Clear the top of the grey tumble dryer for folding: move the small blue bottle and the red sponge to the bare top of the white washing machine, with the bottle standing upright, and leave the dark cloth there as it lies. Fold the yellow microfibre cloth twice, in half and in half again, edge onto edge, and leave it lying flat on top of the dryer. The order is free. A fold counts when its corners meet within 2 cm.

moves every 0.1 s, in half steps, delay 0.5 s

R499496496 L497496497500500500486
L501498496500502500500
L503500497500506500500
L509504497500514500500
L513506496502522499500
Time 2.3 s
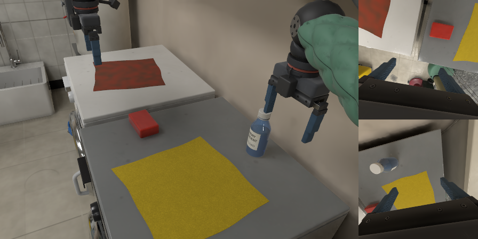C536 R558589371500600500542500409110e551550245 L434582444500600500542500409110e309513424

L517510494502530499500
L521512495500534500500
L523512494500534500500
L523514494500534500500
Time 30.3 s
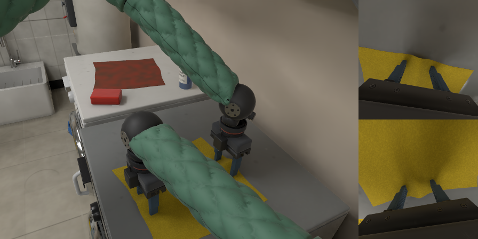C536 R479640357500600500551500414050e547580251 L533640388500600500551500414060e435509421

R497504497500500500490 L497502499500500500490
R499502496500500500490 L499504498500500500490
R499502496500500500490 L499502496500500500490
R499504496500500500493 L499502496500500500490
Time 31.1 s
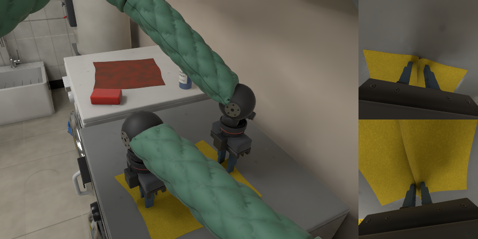C536 R479640357500600500551500414011e547580251 L533640388500600500551500414027e435509421

R499504496
L499504496
hold
hold
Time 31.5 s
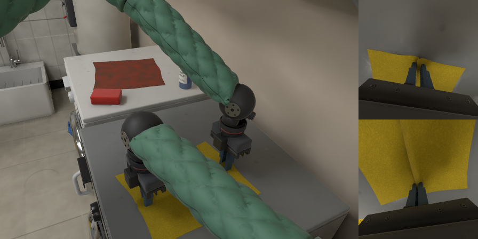C536 R479640357500600500551500414003e547580251 L533640388500600500551500414008e435509421

hold
L499502498
hold
hold
L497504497
R499502496
hold
R499504498 L499502496
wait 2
L497504499
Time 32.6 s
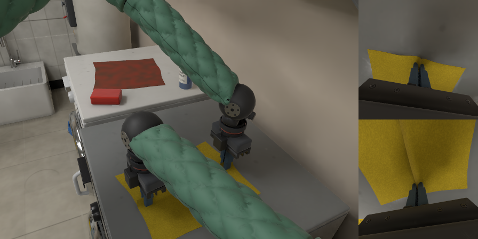C536 R479640357500600500551500414003e547580251 L533640389500600500551500414003e435509421

hold
hold
hold
hold
hold
R499502496
hold
R499504496
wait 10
R500490494 L501490496
R501474491 L501474491
R506448485 L507448483e500498500
R509428476 L509426476e492508509
R515422470 L513422470e497502503
R518424464 L518424464e511492490
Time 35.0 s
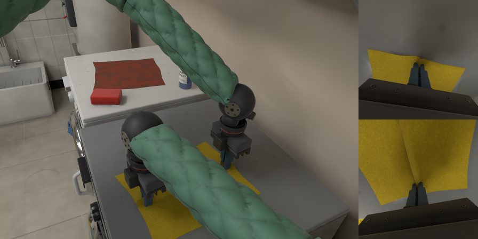C536 R479640357500600500551500414003e547580251 L533639388500600500551500414003e435509421

R522428459 L524428458e523486480
R525434456 L525434456e525490481
R527434455 L526434453e525504487
R521440457 L523438456e521516495
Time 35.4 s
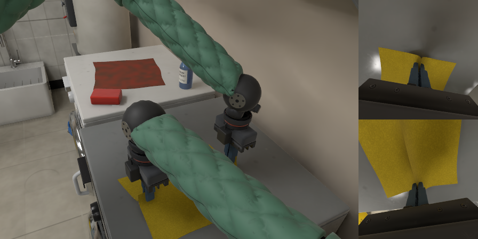C536 R481628353500600500551500414003e550572247 L535628385500600500551500414003e432506422

R516452467 L516452467e521522499
R511466477 L511466477e519522500
R506484487 L504484488e517518501
R500494494 L501494496e516516499
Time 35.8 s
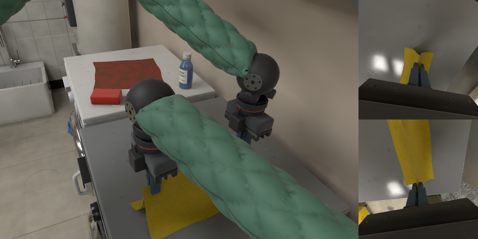C536 R487613345500600500551500414003e553564237 L540613376500600500551500414003e434501418

hold
hold
L499496496
hold
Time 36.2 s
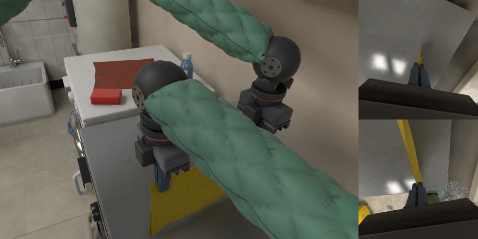C536 R490604339500600500551500414003e555560232 L543604370500600500551500414003e435503418

hold
hold
hold
hold
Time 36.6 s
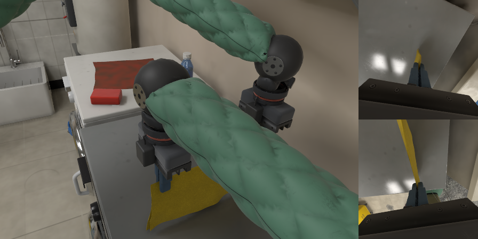C536 R490604338500600500551500414003e555560232 L544604370500600500551500414003e435503418

hold
hold
hold
hold
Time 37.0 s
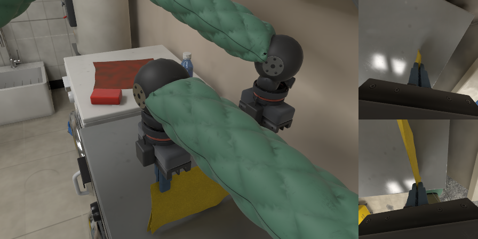C536 R490604338500600500551500414003e555560232 L544604370500600500551500414003e435503418

hold
hold
hold
hold
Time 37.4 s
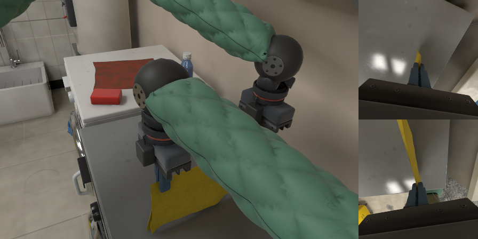C536 R490604338500600500551500414003e555560232 L544604370500600500551500414003e435503418

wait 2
R493504504 L495504504
R487512513 L490512514
R481524525 L482524527
R476534536 L476532536
R472540541 L474540541
R473540539 L472540541
R475538538502498499500 L473538539
R475538538 L475538538
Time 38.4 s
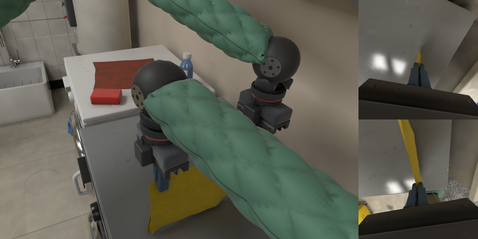C536 R489606341500600500551500414003e554562236 L542606373500600500551500414003e433505420

R473538539 L475538538e490538520
R471538539e479524545 L474536541e488538521
R472540541e479524545 L472538541e486538522
R474538541 L474538541
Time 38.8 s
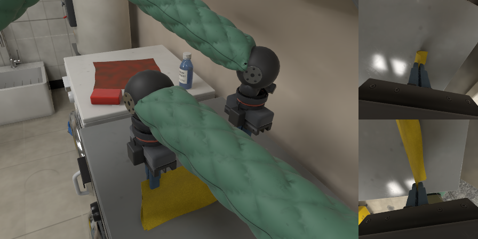C536 R483616350500600499551500414003e550567246 L537616382500600500551500414003e428509425

R473538539 L474540541
R475538538 L474536541
R473536539 L474534541
R473530539 L474530536
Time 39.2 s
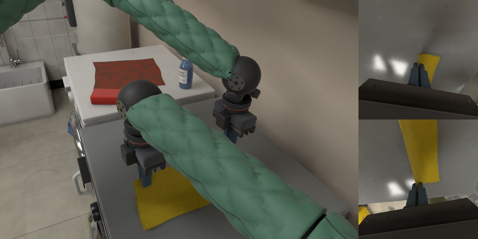C536 R477625359500600500551500414003e546572256 L531625391500600500551500414003e422514430

R479520530 L478520529
R486510520 L486510520e506506500
R492502509 L492502509
R497498499500500500540 L498496501502500499540
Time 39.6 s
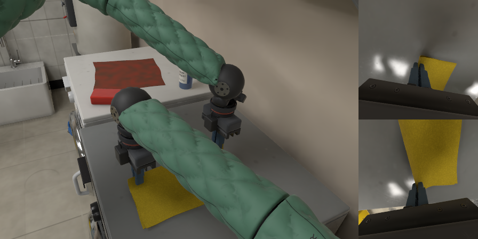C536 R472634369500600500551500414003e541577265 L525634401500600500551500414003e417519434

R499496496500500500540 L499496498502500499540
R497496499502500499540 L499496498500500500540
R497498499502500499540 L499498498500500500540
R499498498500500500540 L499498498500500500527
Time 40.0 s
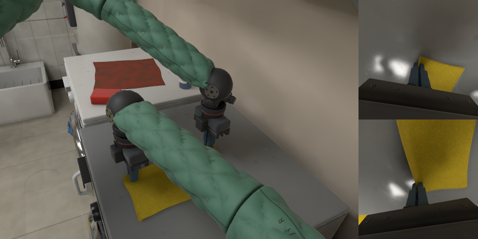C536 R468638375500600500551500414003e538579271 L522638407500600499551500414003e415520435

R499496498500500500527 L499496496
hold
hold
hold
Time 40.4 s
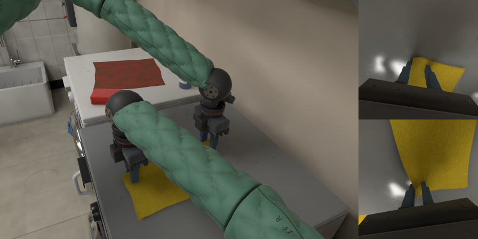C536 R468638375500600500551500414039e538579271 L522638407500600500551500414049e415520435

hold
hold
hold
R501498496
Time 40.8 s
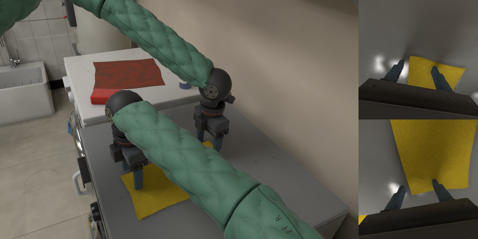C536 R468638375500600500551500414070e538579271 L522638407500600500551500414070e415520435

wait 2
R499496498
hold
R499494498 L499494498
R499484498 L499484498
R499472498 L499470496
R503458495500496500500e503480501 L495456497502504499500
R508452491500490500520e507472496 L492448501502510499538
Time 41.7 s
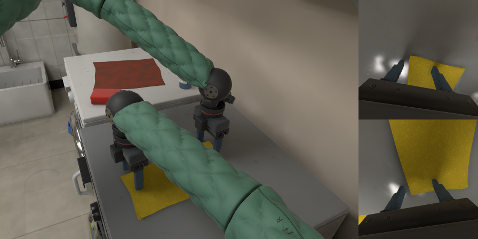C536 R468638375500600500551500414070e538579270 L522638407500600500551500414070e415520435

R516460486502482499500 L484460503500518500500
R525476481501476497500 L479476505499526498500
R533486478501470497500 L473488507501532497500e484496503
R532490476501466497500 L473490507503534497500e489484498
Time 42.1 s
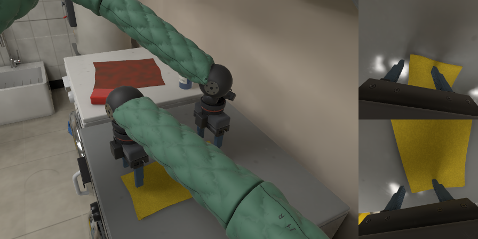C536 R469633375500600500552500415070e538576270 L521633407500600500550500413070e413517435

R533488474503466497500 L473488507501536497500e484492501
R533488474504466499500 L470488506501534497500e476510510
R534490476502466499500 L471488508501534497500
R532490476501464497500 L471488508501536497500
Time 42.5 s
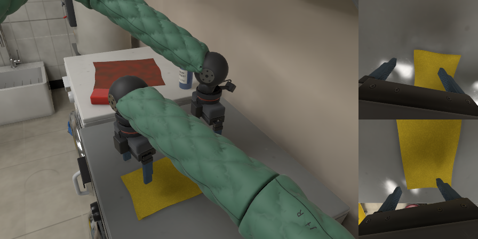C536 R474628372501600501566500425090e542572266 L517628409502600500533500406108e406515436

R534490476501464497500 L471488508499536498500e479504505
R534490476504466499500 L471488508499534496500e483492499
R536490475504466499500 L470488506501536496500e480498503
R534490476504466499500 L472488505501536497500
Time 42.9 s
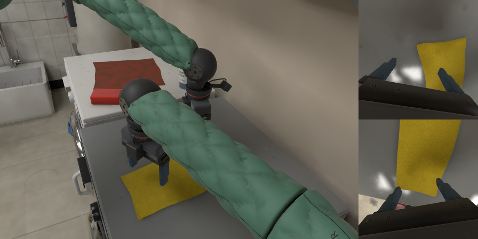C536 R481626367502600504584501445090e546569257 L511626411504600501507500400108e398514437

R533490478502466499500 L472490503499536498500
R530492483502466499500 L474492498499534498500
R532492489504464499500 L476494491499534496500
R532494494504464499500 L478494480499536496500
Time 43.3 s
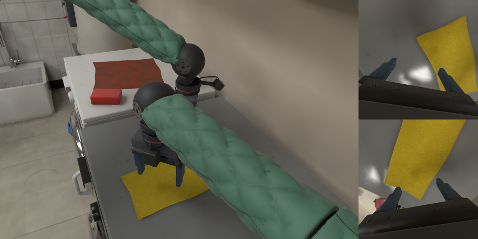C536 R489624362502600506595500469090e549568249 L505624413507600499480500402108e390512438

R530496500503466501500 L481496468499536498500
R528498507503466501500 L484498459499534498500
R527500512504466501500e499504503 L485502455497534499500
R525500517504466501500 L484502453497536499500
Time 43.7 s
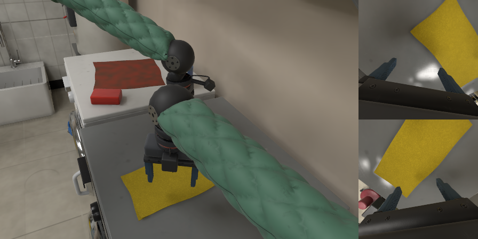C536 R496623359500600509600500496090e552567241 L500623413508600496455500411108e382516441

R525500519504468499500 L485500455497534497500
R525502517504468499500 L486502454497532497500
R520500516503472501500 L490512459497526499500
R515500514503476501500 L496522463498520501500e537500498
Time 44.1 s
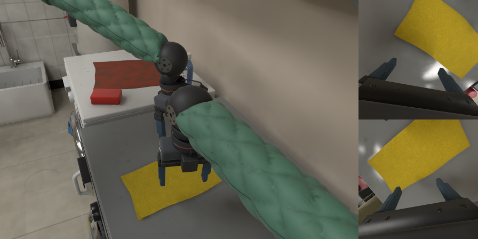C536 R503623361497599511598500522090e553568238 L496623405509599493432500426108e380517441

R506500513502484499500 L501524477500510500500e544486492
R500500513 L502520487e539486491
R496500508500498500500 L499512492e526496495
R494498502
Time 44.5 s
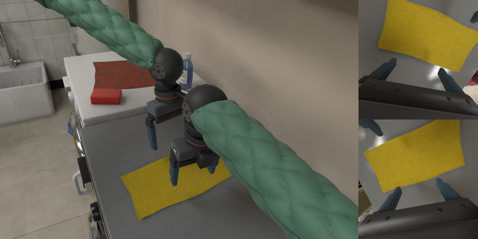C536 R508624365494599512589500545090e552569239 L494625396508599489417500445108e380518442

hold
hold
L502504493500502500500
L504514488
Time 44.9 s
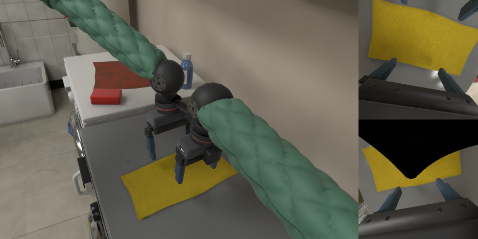C536 R509625368493599512586500551090e552569241 L494630393507599488414500448108e386516440

L504524492
L498528501
L492524507
L491516510
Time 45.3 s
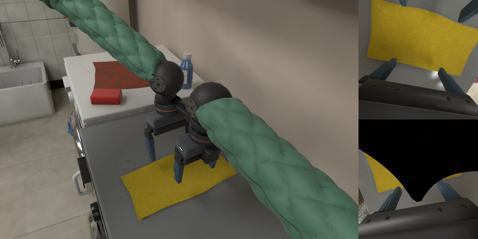C536 R509625368493599512586500551090e552569241 L494631393507599488414500449108e386516440

L493506504
hold
hold
hold
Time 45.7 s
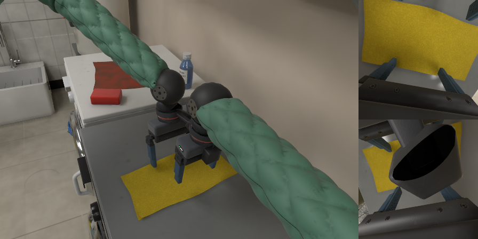C536 R509625368493599512586500551090e552569241 L494637393507599488414500449108e389517440

hold
L499498498
L499500498
L499502498
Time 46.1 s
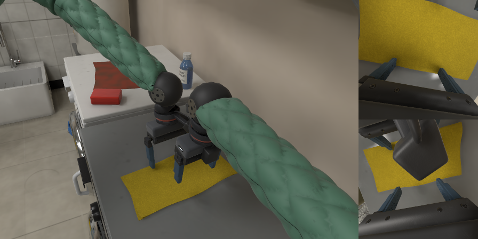C536 R509625368493599512586500551090e552569241 L493638394507599488414500449108e388518441

L497502499
L497502497
L499502496
L499504498500500500490
L499504498500500500490
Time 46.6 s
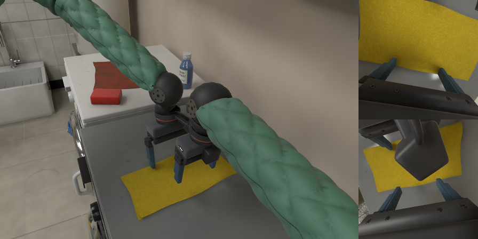C536 R509625368493599512586500551090e552569241 L494638394507599488414500449108e389518441

L499504498500500500490
L499502498500500500490
L499502496500500500490
L497502497500500500490
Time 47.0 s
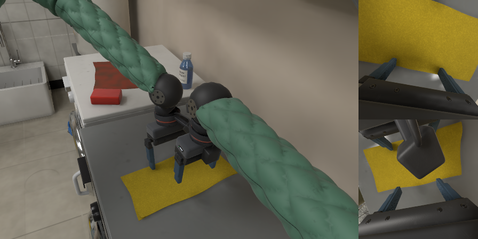C536 R509625368493599512586500551090e552569241 L494639394507599488414500449108e389519441

L497502497500500500490
L497502497500498500490
L499502496500498500490
L499502498500500500490
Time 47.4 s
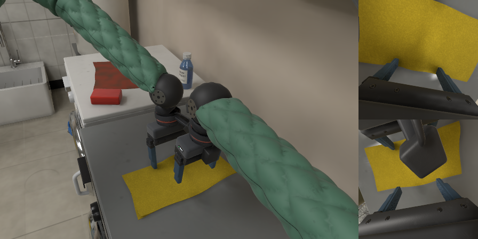C536 R509625368493599512586500551090e552569241 L494639394507599488414500449089e389519441

L497502499500500500490
L497504499500500500490
L497502497500500500490
L497502497500500500490
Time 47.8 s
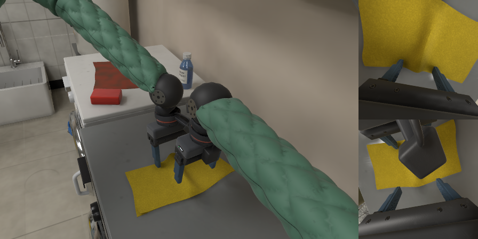C536 R509625368493599512586500551090e552569241 L494639394507599488414500448069e389518441

L499502496500500500490
L499504498500500500490
L499502498502500499490
L497502499502500499490
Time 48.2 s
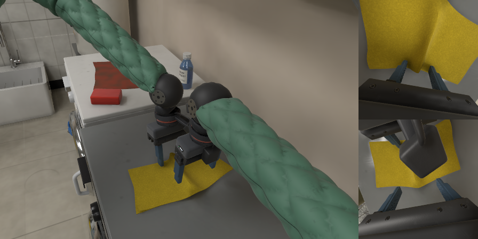C536 R509625368493599512586500551090e552569241 L494639394507599488414500449049e389519441

L497502497500500500490
L497504497500500500490
L499502498500500500490
L499502498500500500491
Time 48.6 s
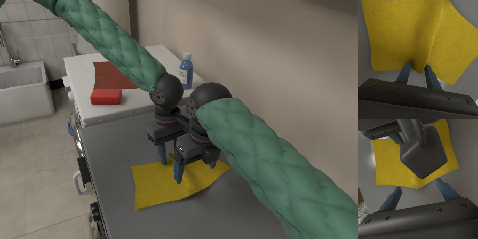C536 R509625368493599512586500551090e552569241 L494639394507599488414500449029e389518441

L499502498502500499495
hold
hold
hold
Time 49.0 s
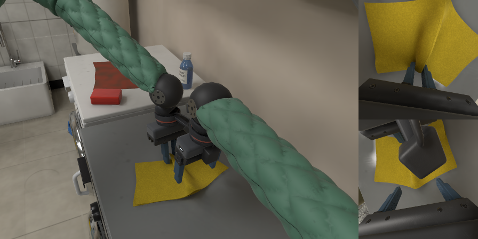C536 R509625368493599512586500551090e552569241 L494639393507599488414500449010e389518441

hold
L497504497500500500490
hold
L497502499
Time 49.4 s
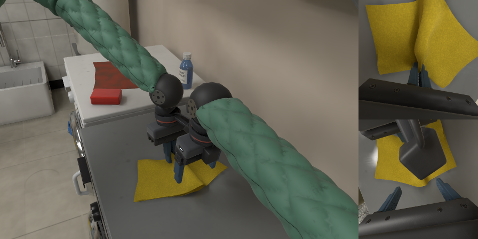C536 R509625368493599512586500551090e552569241 L494639394507599488414500449005e389518440

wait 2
R494496506 L495492504
R487496517 L491482511
R479496530 L481480525
R474496541 L473484539
R469498544e479504556 L467490547
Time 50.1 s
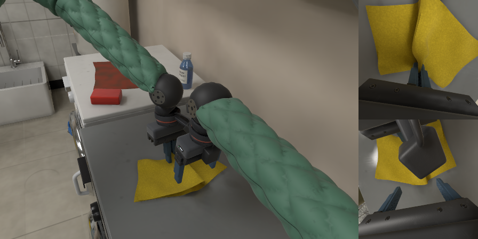C536 R509625368493599512586500551090e552569241 L494639394507599488414500449004e389518441

R472498541e479502551 L469492544500500500500
R479496532e481504544 L476492536
R484496522 L483494525
R492496509 L491494511
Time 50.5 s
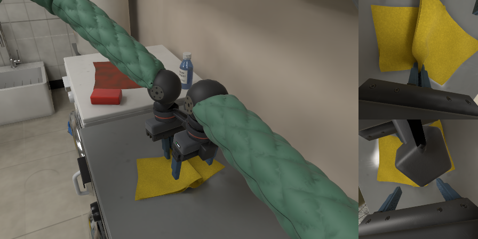C536 R506625373493599512586500551090e549570249 L491637398507599488414500449004e381519442

hold
hold
hold
hold
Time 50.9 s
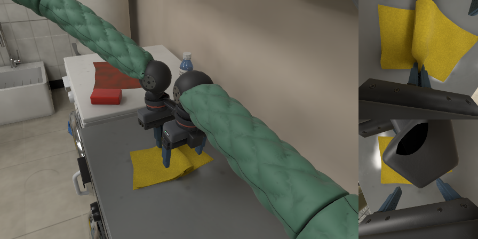C536 R501625382493599511586500551090e546569256 L485636407507599488414500449004e372522443

hold
R494506500500502500512
R490516501500506500500
R488528502500508500500
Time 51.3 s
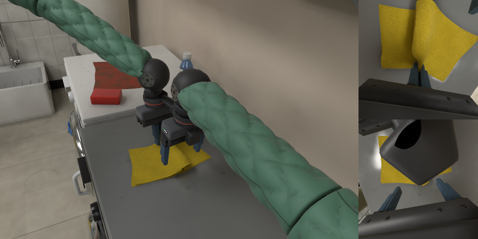C536 R500625383493599512586500551090e546569257 L485635409507599488414500449004e371523443

R490536501502506499500 L497496499
R494534500
R497524497
R499510498
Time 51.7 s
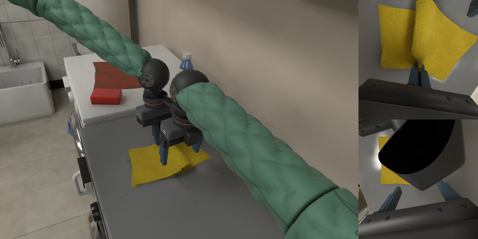C536 R499627384493599512587500550100e545570258 L485635409507599488414500449004e371523443

hold
hold
hold
hold
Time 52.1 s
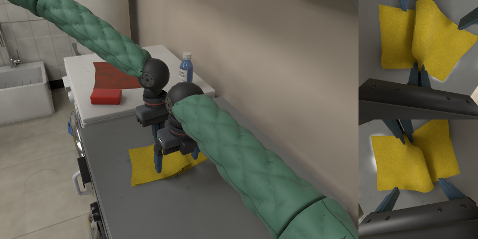C536 R498634384494599513588500547102e545575258 L485635409507599488414500449004e371523443

R499502496
R501510497
R501514497
R499512498
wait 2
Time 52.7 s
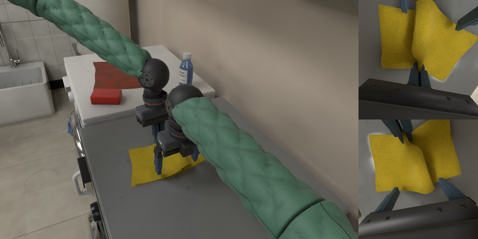C536 R498635384494599513588500547102e545575258 L485635409507599488414500449004e371523443

R499496498500500500460
R499498498500502500460
R499498496500500500460
R499496496500500500460e496500508
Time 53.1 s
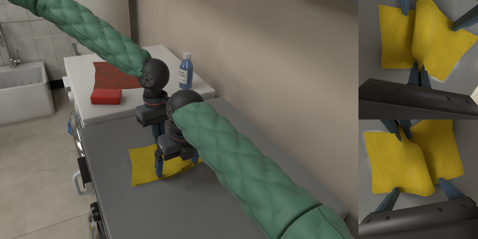C536 R498638384493599513588500547102e545577258 L485635409507599488414500449004e371523443

R499496498500500500490
R499496498500500500490
R499498496500500500490
R499498496500500500460
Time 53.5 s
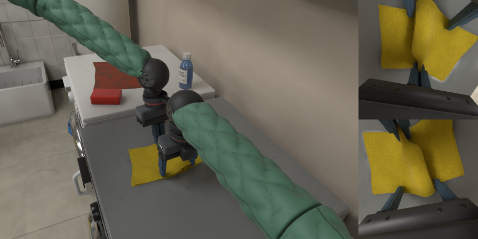C536 R498638384493599512588500547062e544577258 L485635409507599488414500449004e371523443

R499498498500500500490
R499496498500500500495
hold
R497498497502500499483
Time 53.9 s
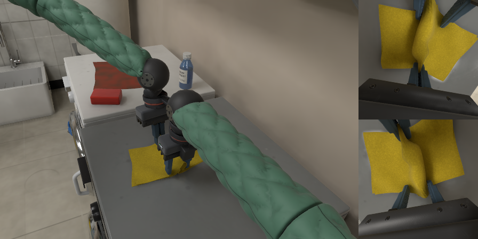C536 R498638384493599512588500547031e545576258 L485635409507599488414500449004e371523443

hold
R499496498500500500500
hold
hold
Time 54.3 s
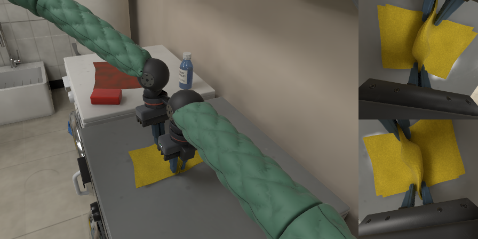C536 R498638384493599512588500547005e545576259 L485635409507599488414500449004e371523443

hold
hold
R499498496500500500514
hold
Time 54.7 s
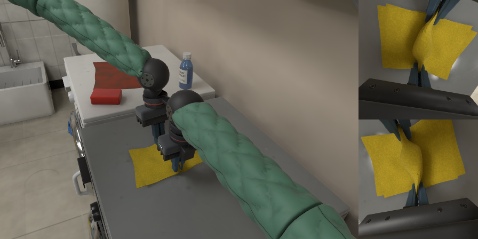C536 R498638384493599512588500547004e545576259 L485635409507599488414500449004e371523443

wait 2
R496496501
R492496509
R491500511
R494508506
